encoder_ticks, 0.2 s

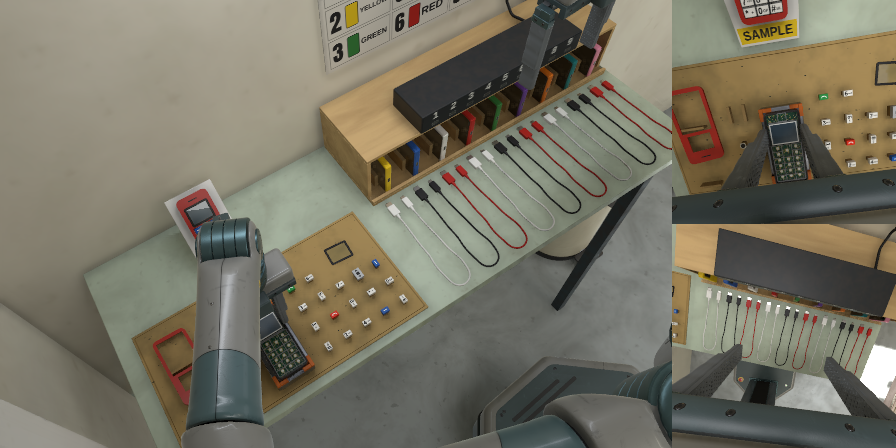R joints 115 29 -86 106 -65 98 -100, 514 -93 276, 0 0 -100, 0 -100 0, 128. L joints 98 72 -101 104 -89 86 26, 539 491 40, 0 0 -100, -9 -100 0, 50. Torso joints 656. Base. Camera 155 559 904, 46 -27 -85, -60 -80 -7
3354,2374,1066,3259,1313,3167,915,128,3159,2869,903,3231,1039,3027,2349,50,656,0,0,2048

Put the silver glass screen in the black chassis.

3354,2374,1066,3258,1313,3167,914,128,3163,2867,905,3230,1041,3032,2349,56,656,0,0,2048
